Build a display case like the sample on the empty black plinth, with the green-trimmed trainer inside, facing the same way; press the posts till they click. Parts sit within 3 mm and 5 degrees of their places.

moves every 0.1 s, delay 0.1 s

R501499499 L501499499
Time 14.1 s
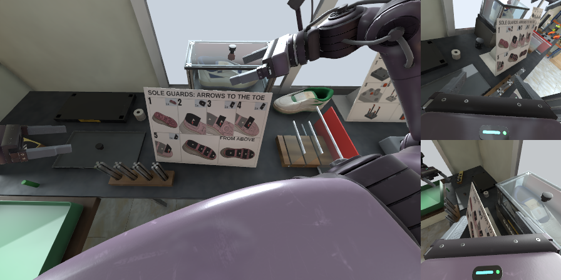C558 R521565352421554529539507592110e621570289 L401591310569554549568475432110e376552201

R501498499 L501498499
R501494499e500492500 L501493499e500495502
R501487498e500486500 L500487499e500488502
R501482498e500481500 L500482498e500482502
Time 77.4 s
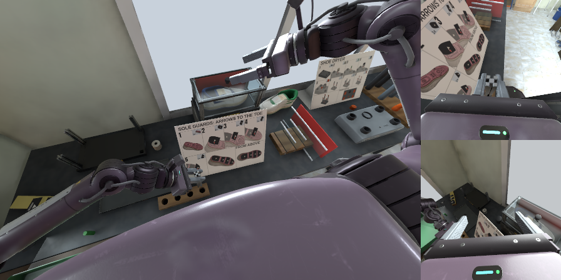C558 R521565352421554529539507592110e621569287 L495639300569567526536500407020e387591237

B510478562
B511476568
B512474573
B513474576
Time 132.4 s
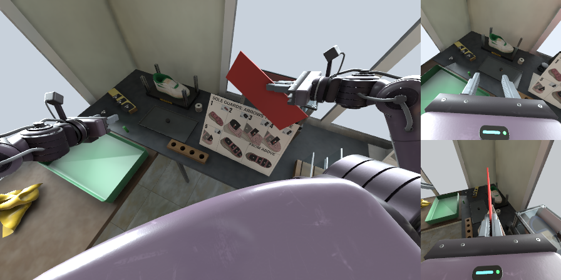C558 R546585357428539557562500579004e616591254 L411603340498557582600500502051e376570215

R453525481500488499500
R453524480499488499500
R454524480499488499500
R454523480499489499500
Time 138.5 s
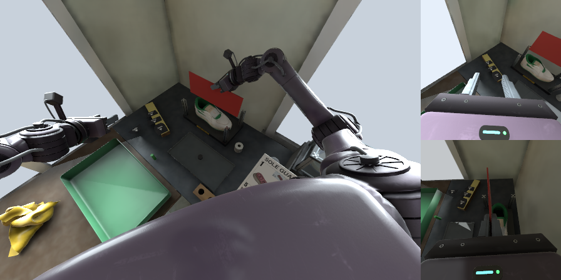C558 R504619402439568542558501582004e590589314 L411603339498557582600500502051e376570214

R507502520500504498500
R504500510500502499500
R503499504
R502500500500501500500
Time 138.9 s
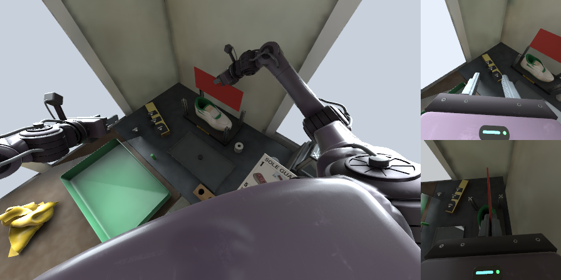C558 R507621413445570545563500577004e585587318 L411603339499557582600500502051e376569214

hold
R500498499
R500498499
hold
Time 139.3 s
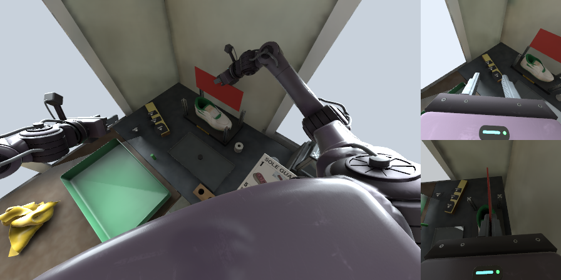C558 R508621413445570545564500577004e584587319 L411603339498557582600500502051e376570214

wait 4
R500498498
hold
hold
R507499505
R514500511501500501500
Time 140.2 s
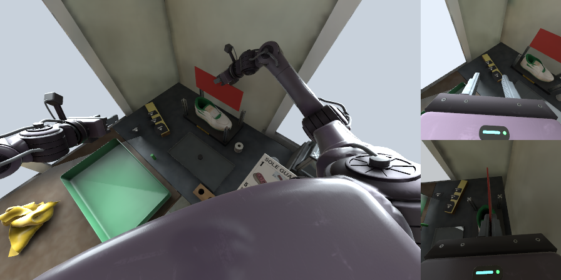C558 R508621413445570545564500577004e584587319 L411603339499557582600500502051e376570214

R517501514502500502500
R517502513502500502500
R513503509
R507505505
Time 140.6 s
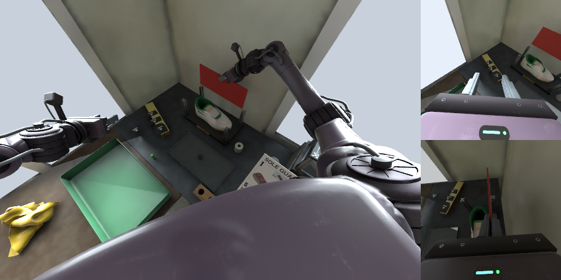C558 R515622420443568547564500577004e584585319 L411603339499557582600500502051e376570214

R503504501501501500500
R500502499
R500500498
hold
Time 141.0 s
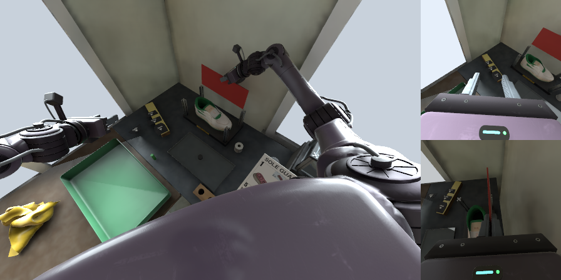C558 R516624421444568548564500577004e584585319 L411603339499557582600500502051e376570214

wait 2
R501501499
R501503499
R500503498
R500503498
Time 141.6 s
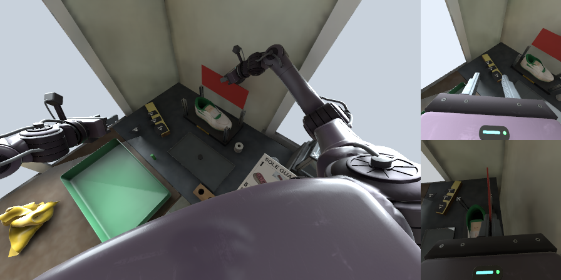C558 R516625421444568548564500577004e584585319 L411603339498557582600500502051e376570214

R500503498
R500503498
R501502497
R501502496
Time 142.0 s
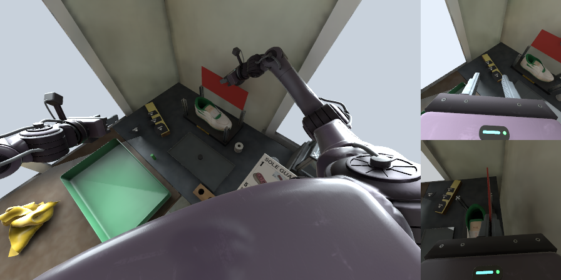C558 R516627421444568547564500577004e584586319 L411603339499557582600500502051e376570214

R501502497
R500502497
R500502498
R500503498
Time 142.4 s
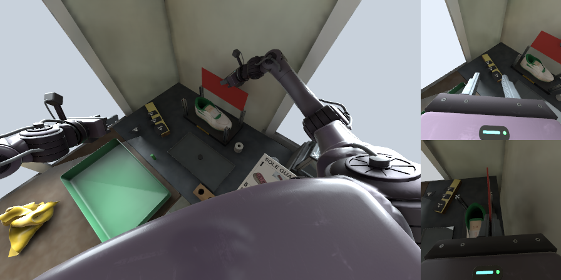C558 R516629421444568548564499577004e585587318 L411603339499557582600500502051e376570214

R501503498
R501503498
hold
hold
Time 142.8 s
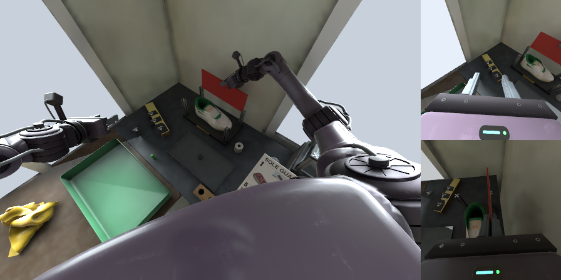C558 R516631421444568548564500577004e585587318 L411603339499557582600500502051e376570214

hold
R499507500498500499500
R498516501497500498500
R498522501498500498500
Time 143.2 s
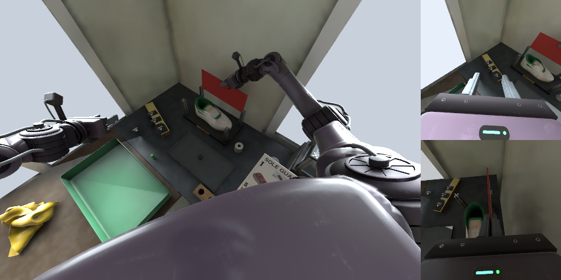C558 R516632421444568547564500577004e583587319 L411603339499557582600500502051e376570214

R499524500
R500526498500500499500
R501527498
R501527498
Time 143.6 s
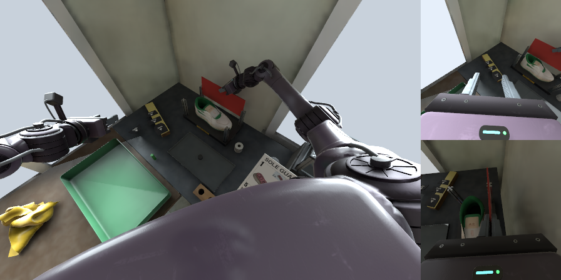C558 R515644422445571545564500577004e580589320 L411603339499557582600500502051e376570214

R501526498
R500520498
R500514498
R501511498
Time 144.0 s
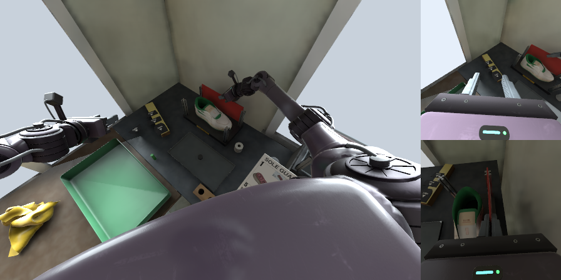C558 R515655422445571545564500577004e576591320 L411603339498557582600500502051e376570214

R500508498
R500505498
R501502498
R501500498
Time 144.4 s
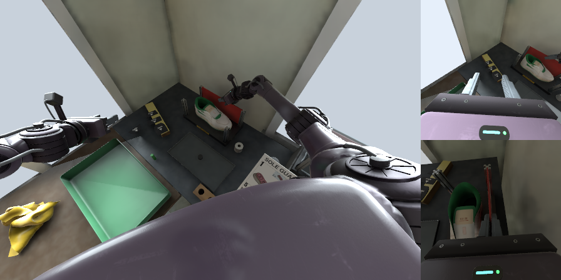C558 R515660422446571545564500577004e574592320 L411603339499557582600500502051e376570214

hold
hold
R500499498500500500520
hold
hold
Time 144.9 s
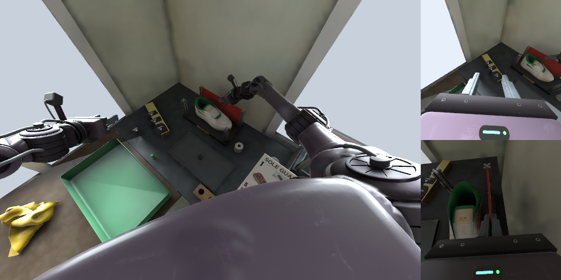C558 R515660422446571545564500577004e574592320 L411603339499557582600500502051e376570214

hold
hold
hold
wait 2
R501489498e498500501
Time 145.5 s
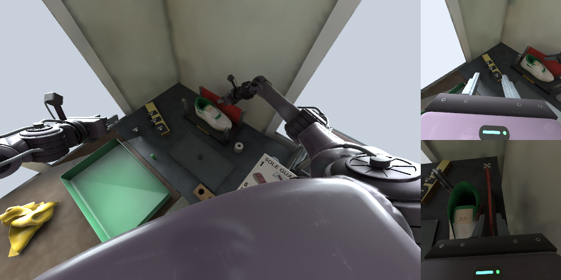C558 R515660422446571545564500577024e574592320 L411603339499557582600500502051e376570214

R501479498500500500505
R501474498
R501474498500500500517
R500478499
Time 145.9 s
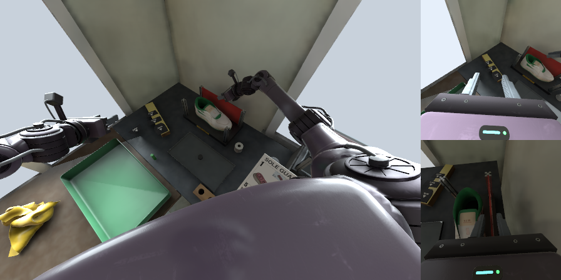C558 R515652422446571545564500577034e576591319 L411603339499557582600500502051e376570214

R500484499500500500505
R500490498
R500494498
hold
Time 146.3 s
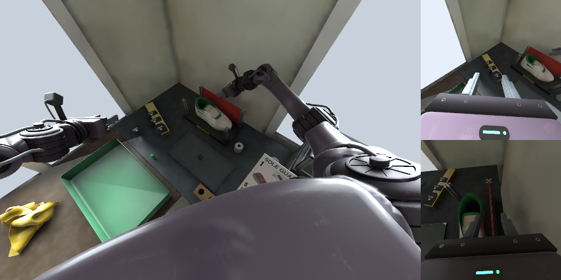C558 R515646422446571545564500577045e579590320 L411604339499557582600500502051e376570214

hold
hold
B497502497
B488508488
B476516475
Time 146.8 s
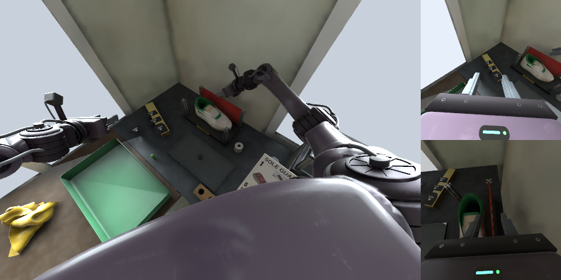C558 R515646421446571545564500577045e579589319 L411604339499557582600500502051e376570214

B464523463
R500493492 B456529456
B452532452
B453532451
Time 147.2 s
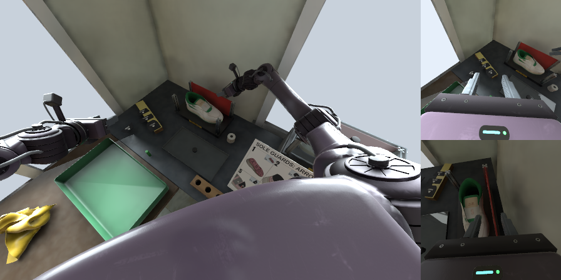C558 R515646420446571545564500577045e579590317 L412603338498557582600500502051e376569211

B458529455
B465524463
B475517474
B487509486
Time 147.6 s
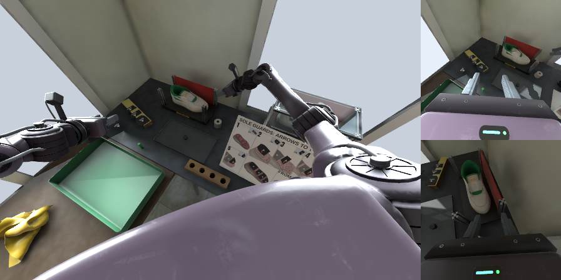C558 R515645423446571545564500577045e578589322 L411603340498557582600500502051e376570217

hold
hold
hold
hold
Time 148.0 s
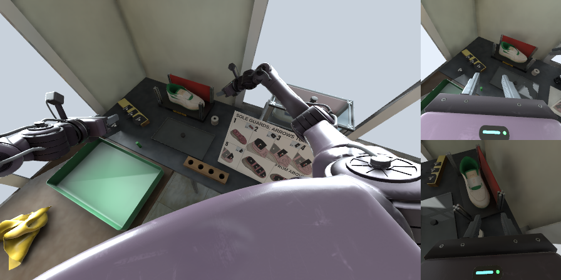C558 R515646423446571545564500577045e578589321 L411604340499557582600500502051e377570216

hold
L500498495
hold
hold
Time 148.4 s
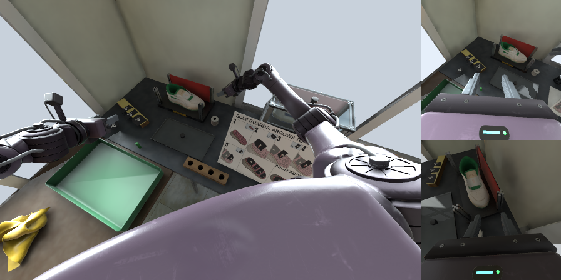C558 R515645422446571545564500577045e579589320 L411603339498557582600500502051e376569214

hold
R502498499
R510490495500502500500
R521481491501504500500
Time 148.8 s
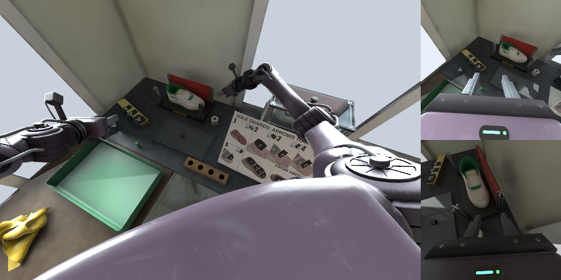C558 R515645422446571545564500577045e579589319 L411604339499557582600500502051e376570214

R531473487501505501500
R537467486501506502500
R540465486501507501500
R540466486501507501500
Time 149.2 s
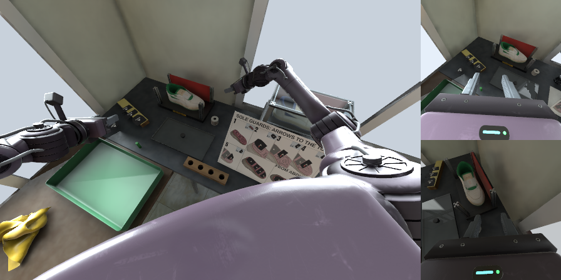C558 R527635418449570550570500572045e592588313 L411603339499557582600500502051e376570214

R540468484500507501500
R542470481500507501500e530484478
R544473479501508501500
R544478478501508501500
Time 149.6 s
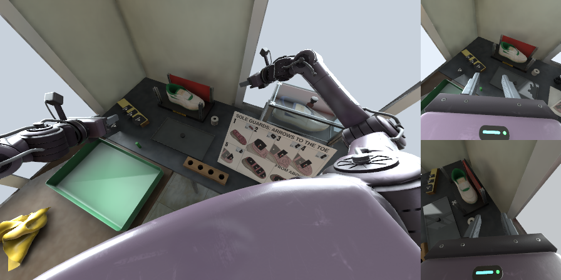C558 R546620411454569556577500563045e607581303 L411604339499557582600500502051e376570214

R538483480501507501500
R529489482501505500500e518480478
R524492484500504500500e510496481
R527492483500505501500e506512477
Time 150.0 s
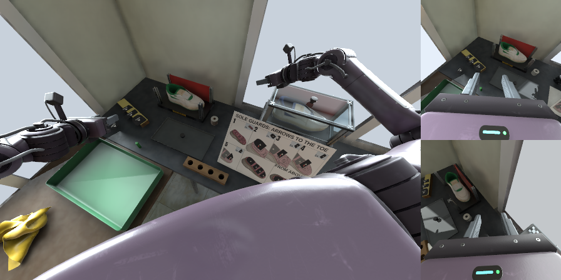C558 R562613404459567562584500555045e619569292 L411603340499557582600500502051e376570215

R534492479501507501500
R539492474501508500500
R543491471501508500500
R545492469501509500500
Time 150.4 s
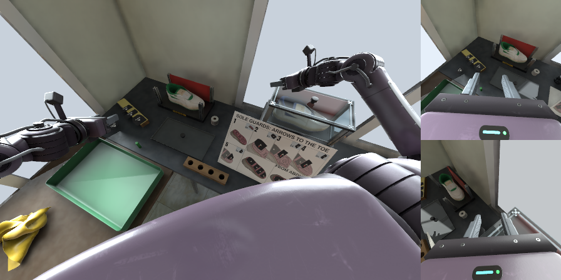C558 R577609395465566566588500547045e621579278 L411603340499557582600500502051e376570215

R545494467501509500500
R544495466500509500500
R543497465500509500500
R541499464500509500500
